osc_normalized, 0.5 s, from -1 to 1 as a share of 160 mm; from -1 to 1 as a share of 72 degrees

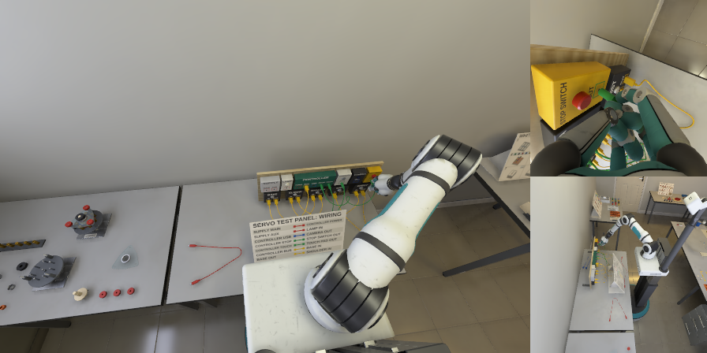R 536 -474 971, 50 -2 -86, -68 61 -41, 19, tips 0 33 86, 7 -3 143, -6 -10 124, -6 6 143, 19 6 101. Base. Camera 15 172 1875, 59 -9 -80, -14 -99 0

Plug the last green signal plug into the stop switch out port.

[0.070, 0.000, 0.015, 0.000, 0.000, 0.000, 0.71, 0.000, 0.000, 0.000, 0.000, 0.000, 0.000, 0.000, 0.000, 0.000, 0.000, 0.000, 0.000, 0.000, 0.000, 0.000, -0.002, 0.000, -0.001]
